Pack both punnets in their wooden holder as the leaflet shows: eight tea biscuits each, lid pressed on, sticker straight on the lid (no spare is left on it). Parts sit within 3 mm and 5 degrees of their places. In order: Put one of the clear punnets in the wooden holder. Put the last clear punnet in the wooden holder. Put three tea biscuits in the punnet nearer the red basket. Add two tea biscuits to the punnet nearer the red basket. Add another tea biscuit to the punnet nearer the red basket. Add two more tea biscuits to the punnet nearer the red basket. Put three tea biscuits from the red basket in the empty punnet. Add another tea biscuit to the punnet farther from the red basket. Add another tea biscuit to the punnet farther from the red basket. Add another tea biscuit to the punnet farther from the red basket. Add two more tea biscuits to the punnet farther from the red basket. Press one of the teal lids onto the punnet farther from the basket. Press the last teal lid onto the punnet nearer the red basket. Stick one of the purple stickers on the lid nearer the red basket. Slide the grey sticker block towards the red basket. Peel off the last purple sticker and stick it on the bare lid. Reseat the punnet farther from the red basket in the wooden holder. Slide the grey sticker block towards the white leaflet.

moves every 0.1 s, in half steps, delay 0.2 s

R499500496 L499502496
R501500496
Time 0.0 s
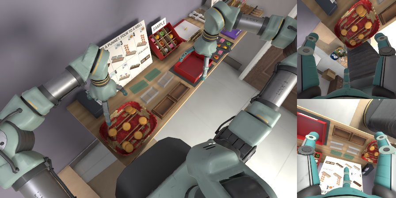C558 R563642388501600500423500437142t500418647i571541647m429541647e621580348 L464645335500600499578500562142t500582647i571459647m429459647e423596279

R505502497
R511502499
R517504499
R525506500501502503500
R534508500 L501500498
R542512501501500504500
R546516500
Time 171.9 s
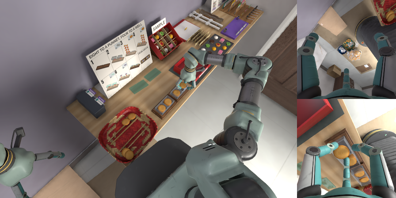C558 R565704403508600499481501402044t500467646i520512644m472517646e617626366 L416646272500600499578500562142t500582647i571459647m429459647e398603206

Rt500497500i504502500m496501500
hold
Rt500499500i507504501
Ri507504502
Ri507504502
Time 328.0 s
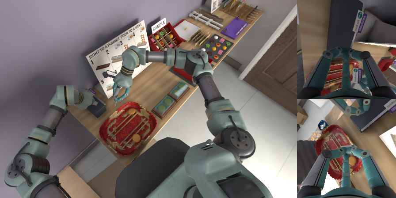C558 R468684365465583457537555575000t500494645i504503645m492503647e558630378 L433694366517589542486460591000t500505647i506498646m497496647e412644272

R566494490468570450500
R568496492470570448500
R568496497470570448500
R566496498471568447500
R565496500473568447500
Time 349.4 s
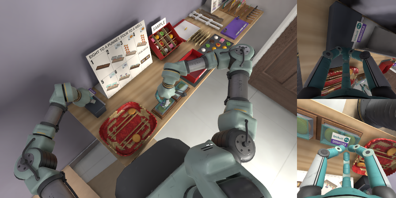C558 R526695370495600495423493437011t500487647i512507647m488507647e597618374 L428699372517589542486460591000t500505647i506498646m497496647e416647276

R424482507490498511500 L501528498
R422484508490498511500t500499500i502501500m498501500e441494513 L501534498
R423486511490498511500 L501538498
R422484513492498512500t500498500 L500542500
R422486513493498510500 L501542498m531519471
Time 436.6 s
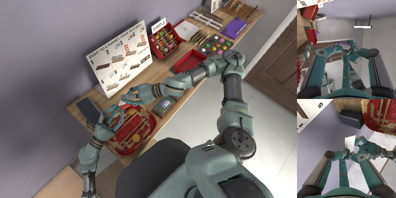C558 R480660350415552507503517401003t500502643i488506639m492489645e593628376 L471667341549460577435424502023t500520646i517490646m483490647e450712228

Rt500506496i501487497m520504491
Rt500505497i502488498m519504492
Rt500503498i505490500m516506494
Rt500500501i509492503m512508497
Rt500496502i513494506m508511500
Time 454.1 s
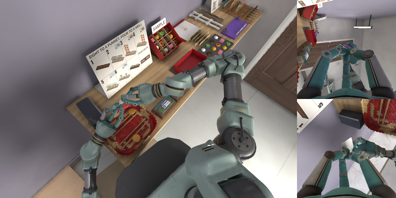C558 R480660350415552507503517401003t500501644i489507640m491490645e593628376 L472666344549460577435424502000t500508645i506497644m494497645e450712231

Rt500501500i508492503m513508497
Ri507491502m514508496
Ri508492503m513508497
R501500498t500498501i511493504m509510499
Rt500497501i512494505m508511500
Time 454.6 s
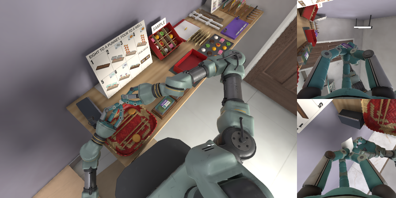C558 R480660350415552507503517401003t500501644i488506640m491490645e593628376 L472666344549460577435424502000t500508645i506497644m494497645e450712231

R503498499
R503496499t500498501i511493504m510510499
R504494499t500501500i509492503m512508497
R504494499t500501499i507491502m514507496
R504494499i508491502
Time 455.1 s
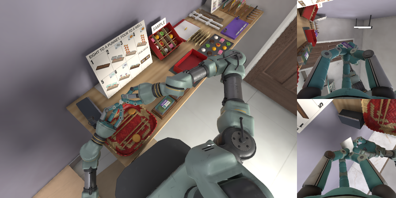C558 R480660350415552507503517401002t500501644i489506640m491490645e593628376 L472666344549460577435424502000t500508645i506497644m494497645e450712231

R503494499m513508497
R503494499t500505497i503489499m519505493
R503494499t500508495i499487496m522503489
Ri500487496m522503490
R503496499t500506497i502488498m519504492
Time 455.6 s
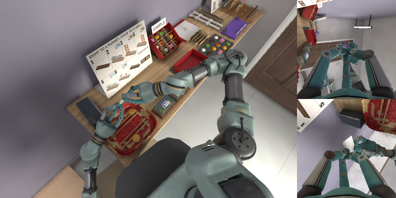C558 R480658350415552507503517401003t500501644i488506640m492489645e594627376 L472666344549460577435424502000t500508645i506497644m494497645e450712231

hold
Rt500504497i504489499m518505493
Rt500498501i511493505m509510499
Rt500495502i514495506m507511501
Rt500499501i510493504m511509498
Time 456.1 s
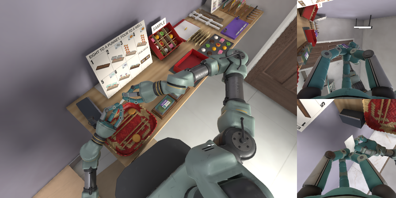C558 R481658351415552507503517401003t500502644i488506640m492490645e595626376 L472666344549460577435424502000t500508645i506497644m494497645e450712231

Rt500498501i511494504m510510499
Ri511493504
hold
Rt500502499i507491502m514507496
R499502497i506490501m515507495
hold
Rt500501499i507491502m513508496
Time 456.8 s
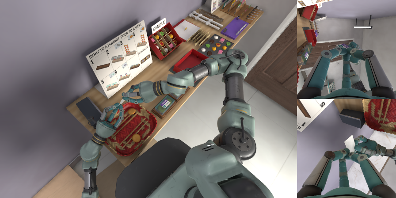C558 R481658351415552507503517401003t500501644i488506640m491490645e595626376 L472666344549460577435424502000t500508645i506497644m494497645e450712231

R501502498m514507496
Rt500502498i506490501m515507495
Rt500504497i504489499m518505493
Rt500505497i502488498m519504492
Rt500508495i499487495m522503489
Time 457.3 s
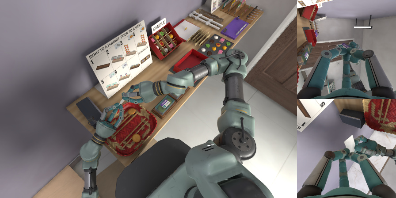C558 R481658351415552507503517401003t500501644i488506640m491490645e595626376 L472666344549460577435424502000t500508645i506497644m494497645e450712231

Ri499486496m522502489
Rt500507496i501487497m521503491
Ri501487497m521503491
Rt500504498i505489500m517506494
Rt500497501i513494505m508511499
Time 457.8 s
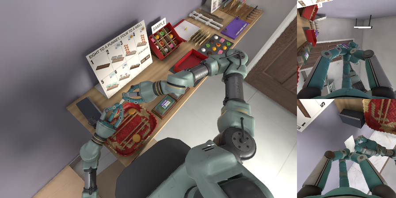C558 R481658351415552507503517401003t500502644i488506639m492489645e595626376 L472666344549460577435424502000t500508645i506497644m494497645e450712231

Rt500494503i516496507m505513502
hold
Rt500499501i510492504m512509498
Rt500498501i511493505m510510499
Rt500499500i509493503m511509497
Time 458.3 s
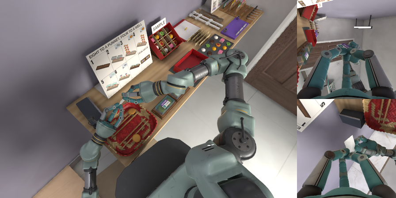C558 R481658351415552507503517401002t500501644i489507640m490490646e595626376 L472666344549460577435424502000t500508645i506497644m494497645e450712231

Ri511493504m510510498
Rt500502499i507491502m514507496
Rt500509495i499486495m523502489
hold
Rt500504498i504489500m517506494
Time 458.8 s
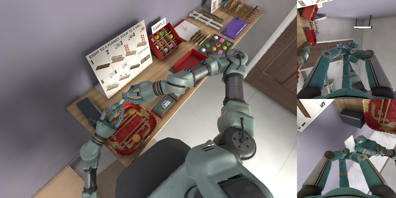C558 R481658351415552507503517401003t500501644i489506640m491490645e595626376 L472666344549460577435424502000t500508645i506497644m494497645e450712231

Rt500502499i506490502m515507496
Rt500501499i508491502m513508496
Rt500494503i515496507m505512502
hold
hold
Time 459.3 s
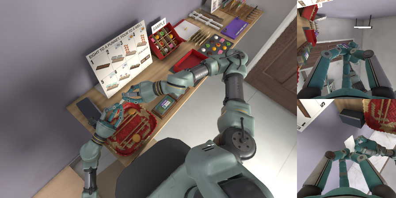C558 R481658351415552507503517401003t500502644i488506640m491490645e595626376 L472666344549460577435424502000t500508645i506497644m494497645e450712231

Rt500495502
hold
hold
Rt500498501i512494504m509510499
Rt500499500i510493503m511509498
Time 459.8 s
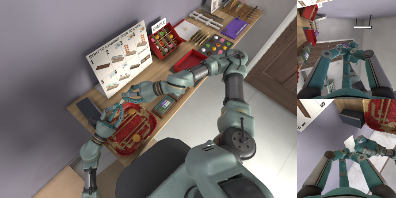C558 R481658351415552507503517401002t500501644i489507641m490490646e595626376 L472666344549460577435424502000t500508645i506497644m494497645e450712231

Rt500500499i509492503m512509497
Rt500504498i504489500m517506494
Rt500508495i499487496m522503489 Li495504497m507506495
Rt500509495i499486495m523502489
Rt500504498i504489500m517506494 Li493503496
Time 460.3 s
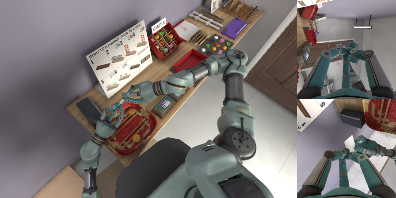C558 R481658351415552507503517401002t500501644i488506640m491490645e595626376 L472666344549460577435424502000t500508645i506497644m494497645e450712231

Rt500504497i504489499m517505493
Rt500502498i506491501m515507495
Rt500499500i509492503m512509498
Rt500503499i505490501m516506495
Rt500505497i504489499m518505493
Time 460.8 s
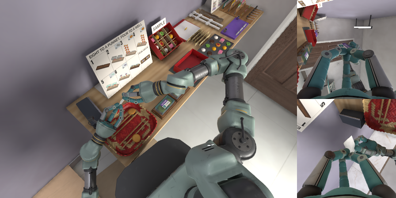C558 R481658351415552507503517401003t500501644i488506640m492489645e595626376 L472666344549460577435424502000t500508645i506497644m494497645e450712231

Rt500502499i507491502m514507496
Rt500498501i512494505m509510499
Rt500501499i507491502m514507496
Rt500501499i508491502m513508496
hold
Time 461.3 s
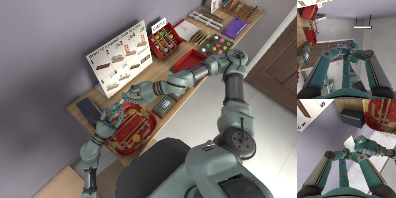C558 R481658351415552507503517401003t500501644i488506640m491490645e595626376 L472666344549460577435424502000t500508645i506497644m494497645e450712231

Rt500503498i505490500m516506494
Rt500507496i501488497m520504491
Rt500508495i499487496m522503490
hold
Rt500506496i501487497m520503491
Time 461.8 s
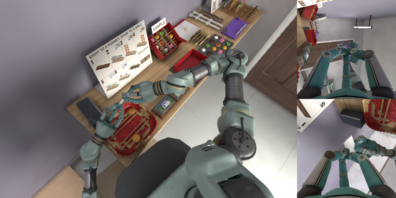C558 R481658351415552507503517401003t500502644i488506639m492490645e595626376 L472666344549460577435424502000t500508645i506497644m494497645e450712231

Rt500505497i503488499m518505493
Rt500503498i505489500m517506494
Rt500501500i509492503m513508497
Rt500497502i513494506m508511500
Rt500495503i515495507m506512502
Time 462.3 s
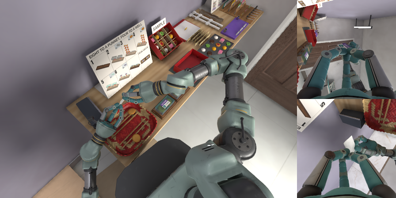C558 R481658351415552507503517401003t500502644i488506640m491490645e595626376 L472666344549460577435424502000t500508645i506497644m494497645e450712231

Rm505512501
Rt500495502i515495506m506512501
hold
hold
Rt500501499i507491502m514508496
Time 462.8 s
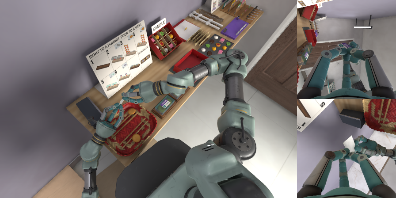C558 R481658351415552507503517401002t500501645i489507641m490490646e595626376 L472666344549460577435424502000t500508645i506497644m494497645e450712231

Rt500503498i505490500m516506494
Rt500504497i504489499m517505493
Rt500506497i502488498m520504492
Rt500508495i499487496m522503489
Ri499486495m523502488
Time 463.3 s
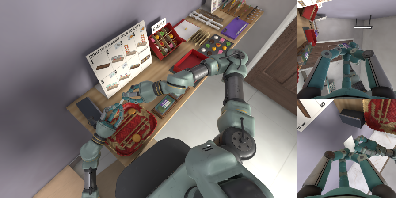C558 R481658351415552507503517401003t500501644i488506640m492490645e595626376 L472666344549460577435424502000t500508645i506497644m494497645e450712231

Rt500504498i504489500m517505494
Rt500504497i503489499m518505493
Rt500503498i505489500m516506494
Rt500498501i511493504m510510499
Rt500499501i510493504m511509498
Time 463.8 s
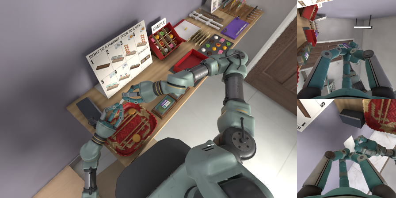C558 R481658351415552507503517401003t500502644i488506640m492490645e595626376 L472666344549460577435424502000t500508645i506497644m494497645e450712231

hold
Rm511509498
Rt500497501i512494505m508510500
Ri513494505m508511500
Rt500499500i509492503m511509498
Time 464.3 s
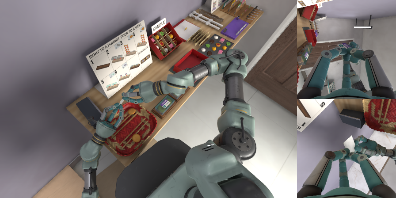C558 R481658351415552507503517401003t500501644i489507640m491490645e595626376 L472666344549460577435424502000t500508645i506497644m494497645e450712231

Rt500504498i504489500m517506494
Rt500506497i502488498m520504492
Rt500505497i503489499m518505493
Rt500500499i509492503m512508497
Rt500499500m511509498
Rt500502498i506490501m515507495
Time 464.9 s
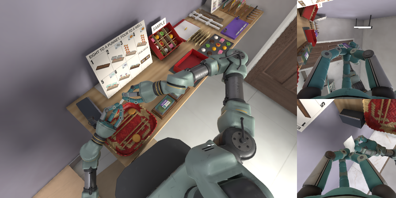C558 R481658351415552507503517401003t500501644i488506640m492490645e595626376 L472666344549460577435424502000t500508645i506497644m494497645e450712231

Rt500505497i503489498m519505492
Ri503489499m518505493
Rt500507496i500487497m521503491
Rt500508495i500487496m522503489
Rt500505497i503488498m519504492
Rt500503499i506490501m516506495
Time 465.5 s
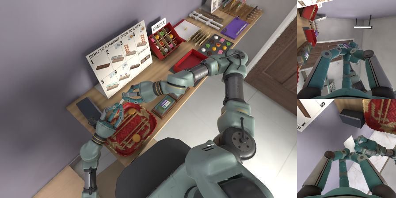C558 R481658351415552507503517401003t500502644i488506640m492489645e595626376 L472666344549460577435424502000t500508645i506497644m494497645e450712231

Rt500503498i505489500m517506494
Rt500500499i509492503m512508497
Rt500494503i515496507m505512502
Rt500498501i511493505m509510499
Rt500503498i505490500m516506494
